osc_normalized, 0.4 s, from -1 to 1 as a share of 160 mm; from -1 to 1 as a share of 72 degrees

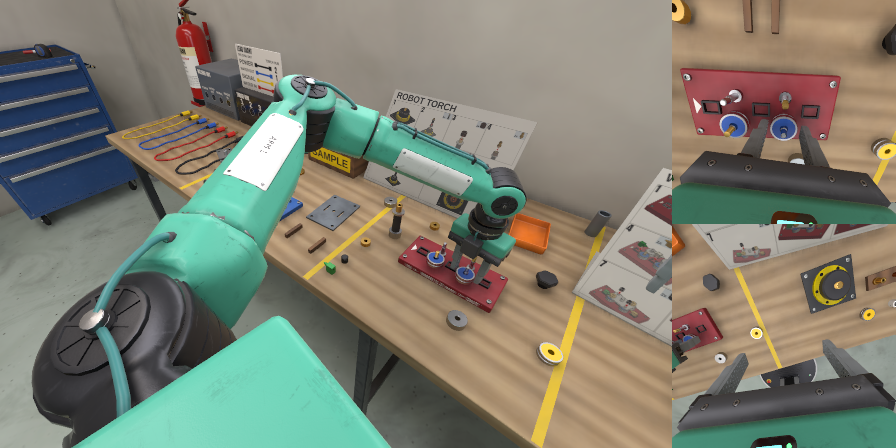R 630 -73 232, 0 0 -100, 0 -100 0, 110. L 624 226 54, 0 1 -100, 3 -100 -1, 46. Base. Head 50 40. Camera 112 66 574, 49 58 -65, 76 -64 0

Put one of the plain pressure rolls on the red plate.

[-0.002, -0.001, 0.001, 0.000, 0.000, 0.000, -1.00, 0.062, 0.195, 0.453, 0.001, 0.001, 0.003, 0.16, 0.000, 0.000, 0.000, 0.000, 0.000]
